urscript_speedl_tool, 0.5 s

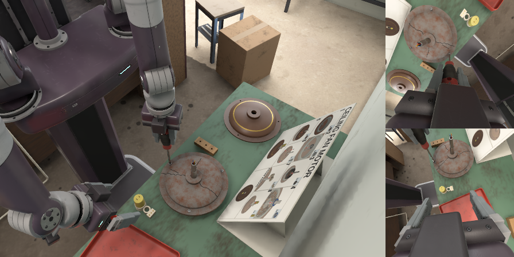R -174 659 274, 39 82 42, 73 0 -68, 94. L -76 664 468, 0 100 0, -98 0 18, 33. Base. Camera 865, 0 80 60, 100 0 0

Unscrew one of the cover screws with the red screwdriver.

speedl(in_tool([0.000, 0.000, 0.000, 0.00, 0.00, 0.00]), a=5) # right
rq_move(0) # right
speedl(in_tool([-0.004, -0.011, 0.000, -0.01, 0.00, -1.47]), a=5) # left
rq_move(192) # left
set_base([0.000, 0.000, 0.000])
